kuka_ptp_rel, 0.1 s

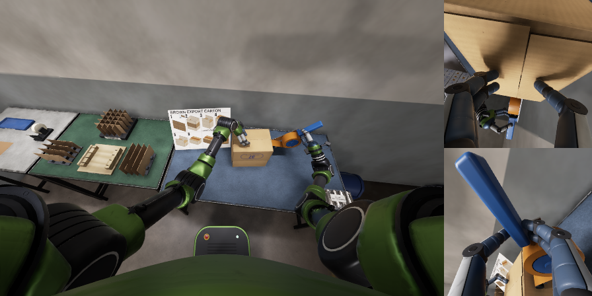R joints 43 22 48 127 -87 34, 651 -483 273, 98 18 -5, 3 -42 -91, 18, tips 0 -17 145, 12 14 146, -12 22 147. L joints -25 31 65 11 -50 -143, 652 -152 218, -7 -57 -82, 100 1 -9, 57, tips 0 36 145, 12 -39 146, -12 -38 147. Torso joints 768. Base. Head 0 57. Camera 103 -4 961, 54 0 -84, 0 -100 0

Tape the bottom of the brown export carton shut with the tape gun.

R: PTP_REL {A1 0.04, A2 -0.63, A3 2.26, A4 -0.14, A5 0.97, A6 1.32}
R: GRIP(3.3)
L: GRIP(62.0)
L: SET_middle({middle_x 0.0, middle_y -1.1, middle_z 0.3})
